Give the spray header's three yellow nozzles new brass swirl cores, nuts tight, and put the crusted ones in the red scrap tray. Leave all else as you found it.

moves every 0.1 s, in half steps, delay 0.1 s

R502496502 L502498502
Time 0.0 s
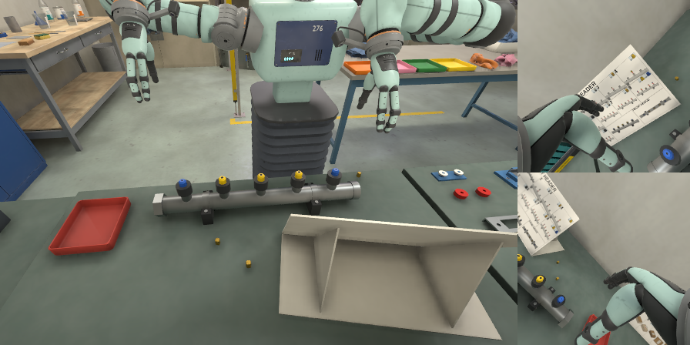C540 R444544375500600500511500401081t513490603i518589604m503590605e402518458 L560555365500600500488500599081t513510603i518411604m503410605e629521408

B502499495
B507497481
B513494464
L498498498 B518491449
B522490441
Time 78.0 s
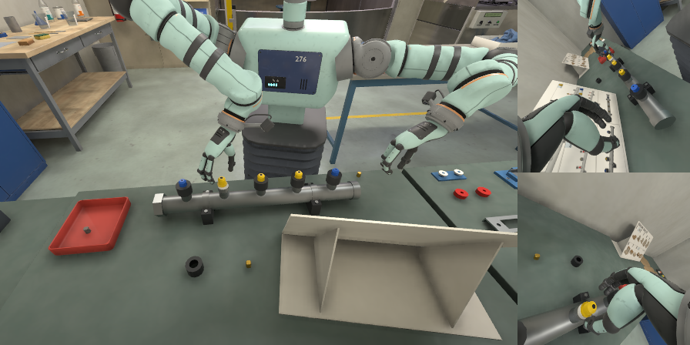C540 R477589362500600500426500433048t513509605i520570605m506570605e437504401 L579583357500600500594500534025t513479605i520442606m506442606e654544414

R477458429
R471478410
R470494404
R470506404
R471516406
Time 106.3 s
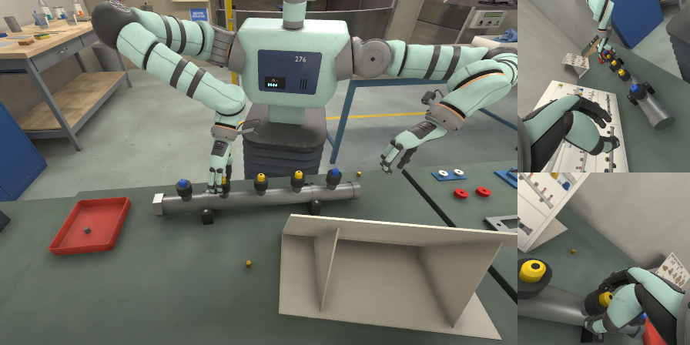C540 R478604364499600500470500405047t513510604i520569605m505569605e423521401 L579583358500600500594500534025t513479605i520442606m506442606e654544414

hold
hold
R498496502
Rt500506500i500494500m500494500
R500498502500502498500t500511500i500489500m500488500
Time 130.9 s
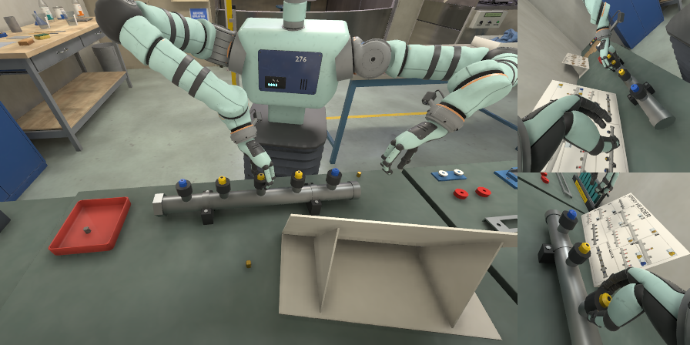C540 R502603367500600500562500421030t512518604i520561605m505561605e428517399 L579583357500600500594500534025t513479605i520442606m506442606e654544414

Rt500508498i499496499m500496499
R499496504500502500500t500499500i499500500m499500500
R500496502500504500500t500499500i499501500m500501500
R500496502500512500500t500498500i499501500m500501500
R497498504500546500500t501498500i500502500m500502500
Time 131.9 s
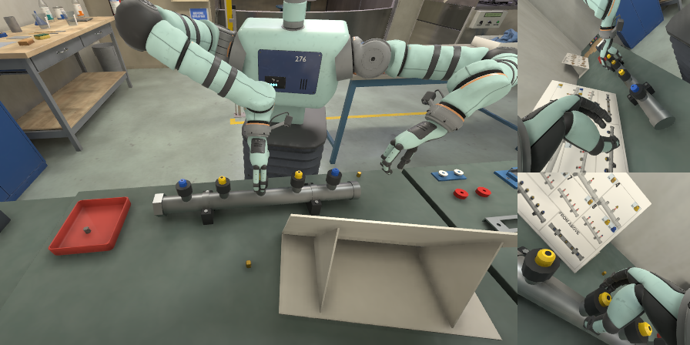C540 R502603367501600500472501404050t513509604i520573605m505571606e446519390 L579583357500600500594500534025t513479605i520442606m506442606e654544414

R498498502500610502500
R498498502500610502500
R499496504500608502500t500501500
R499496504500608500500
R500498502500608500500e524546488
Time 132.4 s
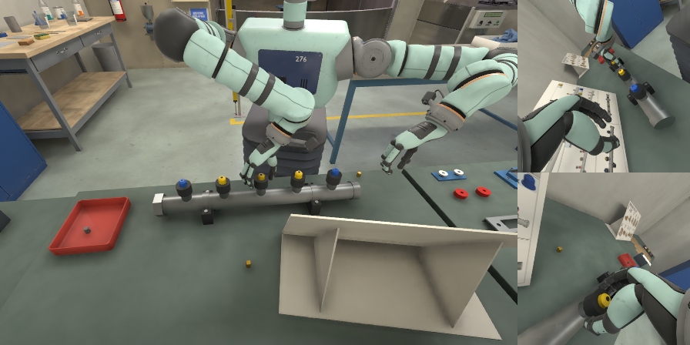C540 R502603367501600500403501476047t513510604i520569605m505569606e462524386 L579583357500600500594500534025t513479605i520442606m506442606e654544414

R498498502500608500500
R497498504500608500500
R497498504500608500500
R500498502500608500500
R498498502500606500500e464568500
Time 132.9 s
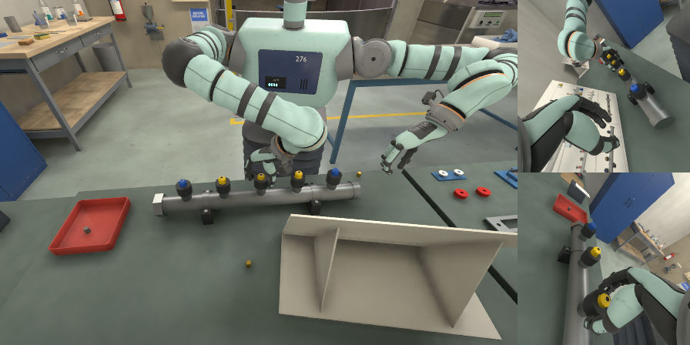C540 R503602367500600500430500571047t513510604i520569605m505569606e460538384 L579583357500600500594500534025t513479605i520442606m506442606e654544414

R497500504500606500500
R497500504498606500500
R498498502498608498500
R498498502500608498500
R497500504500608500500e442600541
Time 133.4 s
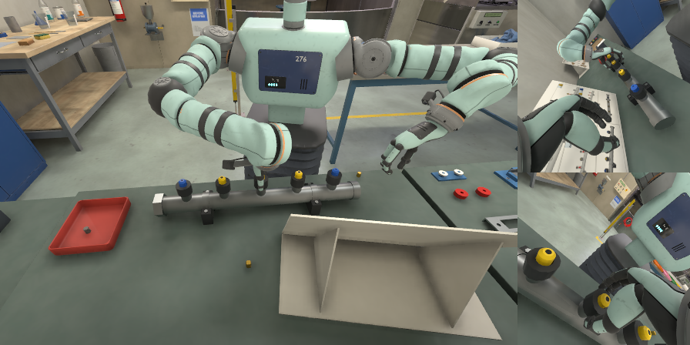C540 R503603367500600500524500597047t513510604i520569605m505569606e444560388 L579583357500600500594500534025t513479605i520442606m506442606e654544414

R497498504500600500500
R498498502498562498500
R498498502498522498500
hold
hold
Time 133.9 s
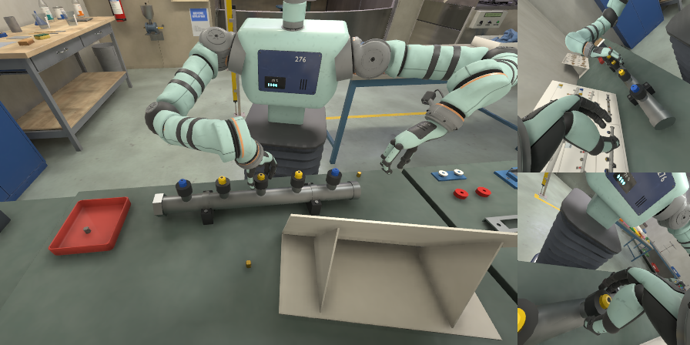C540 R502603367500600500567500574047t513510604i520569605m505569606e437573395 L579583358500600500594500534025t513479605i520442606m506442606e654544414

hold
R500496502500500500500
Rt500506500i500494500m500494500
R497498504500498500500t500511500i500489500m500488500
R497498504500496500500t500503500i500496500m500496500
R500498502500496500500t501513498i499494499m500494498
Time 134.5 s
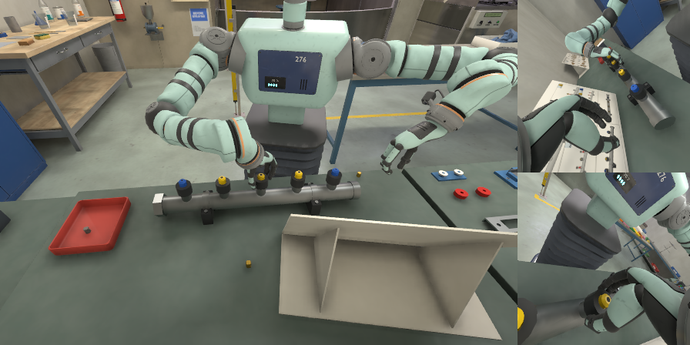C540 R502603367500600500566500575034t513516604i521562606m505562606e437573395 L579583357500600500594500534025t513479605i520442606m506442606e654544414

R500498502500474500500t502528491i498489497m500488495
R499496504500434500500t505543480i497480493m499480491
R499496504500406500500t505543478i498479493m499479491
R501496504498394500500t505544477i498477493m499478491
R501494504498390500500i498477492
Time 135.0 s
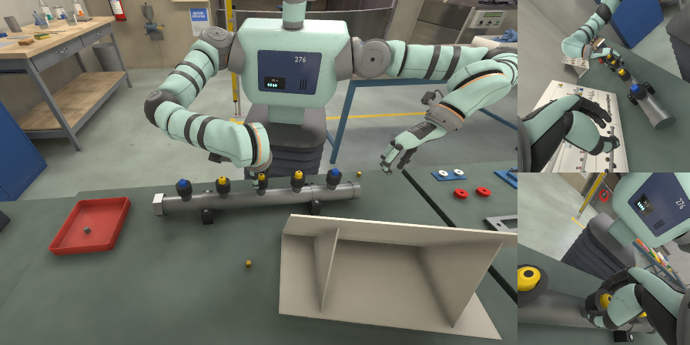C540 R502603366500600500519500598029t515519604i520560605m504561604e446556387 L579583357500600500594500534025t513479605i520442606m506442606e654544414

R499494504500390502500t502544477e571416477
R499494504500390502500t501542479i497479493m502481492
R499494504500390502500t500538482i498481494m502483493
R497496504500390502500t499535485i498482495m502484494
R497496504500392500500t499533487i497484496m500485495
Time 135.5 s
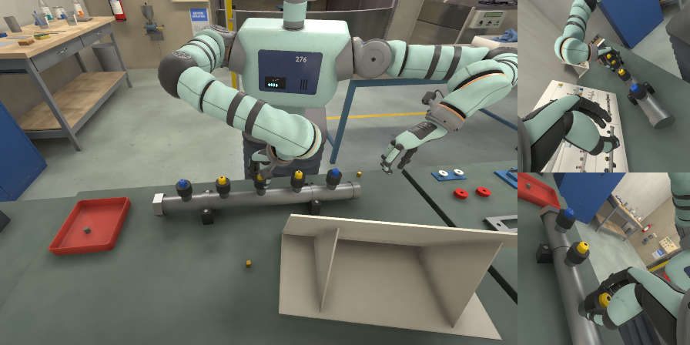C540 R503603366500600500425500567029t515519604i521560605m504560605e462535384 L579583357500600500594500534025t513479605i520442606m506442606e654544414

R497496504500392500500t499531488i497486496m500486495e511454506
R497496504500390502500t499528490i497486496m500486495
R497496504500390502500t499527491i498487497m501487496
R497496506500390500500t499526492i498488497m501488496
R497496506500392500500e458470511
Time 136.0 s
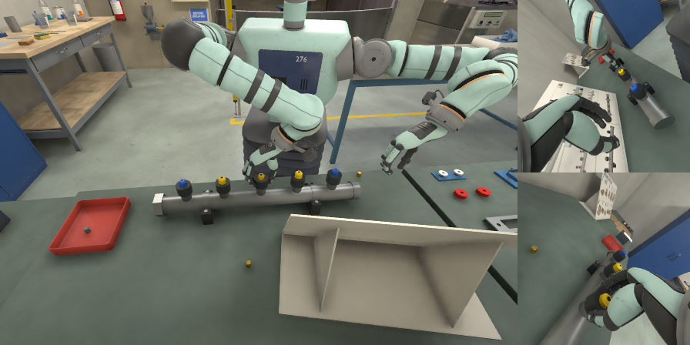C540 R503603366500600500404500470030t513518604i521560605m505561605e461523386 L579583357500600500594500534025t513479605i520442606m506442606e654544414

R497496504500392500500t499526492
R497496504500390500500t500528490i498487496m500487495
R497496506500390500500t501531488i498486496m499485494
R497496506502392500500t502534486i498484495m499483493
R497496504502392500500t504541480i497480493m499479491
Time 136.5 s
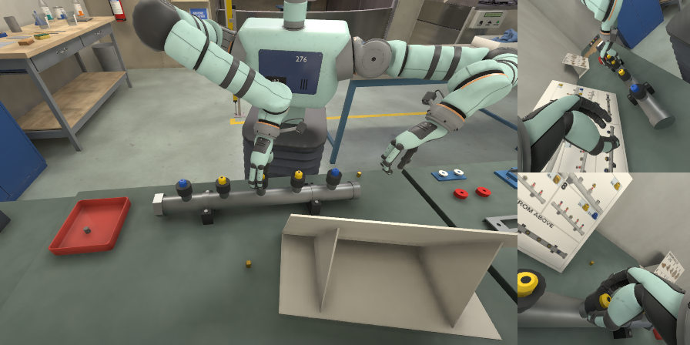C540 R503603366499600500476500403029t512519604i521560605m505561605e444517391 L579583357500600500594500534025t513479605i520442606m506442606e654544414

R495496503500390498500t504543478i497478492m500477490
R495496503500390498500
R497494504500416498500t505540480i497480493m499479491
R498492502499460496500t506536484i496483494m498481493
R498492502t507532487i496485495m498483494
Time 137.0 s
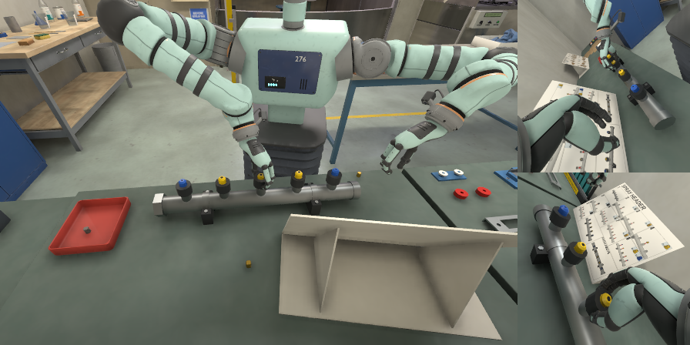C540 R502602367499600500560500420028t508520604i522559605m506562605e428517399 L579583357500600500594500534025t513479605i520442606m506442606e654544414

R498494502500498498500t508529489i496486496
Rt508528490i496487496
Rt507527490m499484494
hold
Rt504528489i498485496
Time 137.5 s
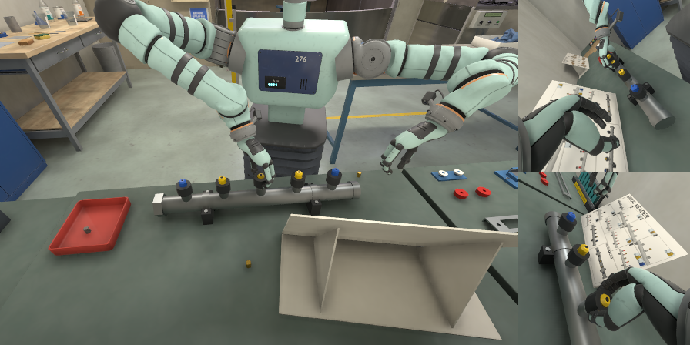C540 R502602367500600500562500421029t513519604i520560605m505562605e427517400 L579583357500600500594500534025t513479605i520442606m506442606e654544414

Rt502522493i498488497m500488496
R500496502t502526492i498487497m500486496
Rt502528490i498486496m500485495
R500498502t502529490i498485496
R500498502
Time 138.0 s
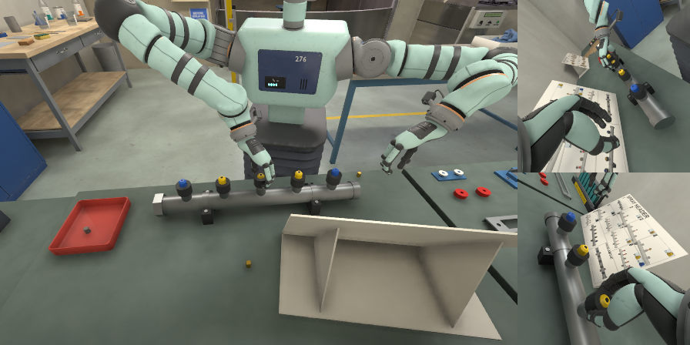C540 R503601367500600500562500421029t514519604i520561605m504561605e427517400 L579583357500600500594500534025t513479605i520442606m506442606e654544414

Rt502530489
R500494502500502500500t502527491i498486497m501487496
R498484502500516500500t501521494i498489498m501490497
R497474504500530500500t501517496i498492499m501492498
R499466504500536500500t500514497i499493498m501493498
